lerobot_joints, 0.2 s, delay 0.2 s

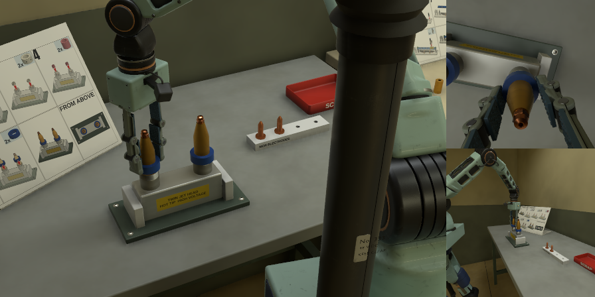R joints -1 43 47 94 -35 59 -161, 466 289 142, -1 1 -100, -65 76 1, 45. Torso joints 405. Base. Camera -476 335 775, 82 -17 -55, -21 -98 -2
{"j1.pos": -0.7, "j2.pos": 42.7, "j3.pos": 47.2, "j4.pos": 94.2, "j5.pos": -34.6, "j6.pos": 59.2, "j7.pos": -161.4, "grip.pos": 32, "t1.pos": 404.7, "forward.pos": 0.0, "left.pos": 0.0, "turn_left.pos": 0.0}

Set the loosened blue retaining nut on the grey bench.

{"j1.pos": -0.7, "j2.pos": 42.6, "j3.pos": 47.1, "j4.pos": 94.5, "j5.pos": -34.6, "j6.pos": 59.0, "j7.pos": -161.3, "grip.pos": 26, "t1.pos": 404.6, "forward.pos": 0.0, "left.pos": 0.0, "turn_left.pos": 0.0}
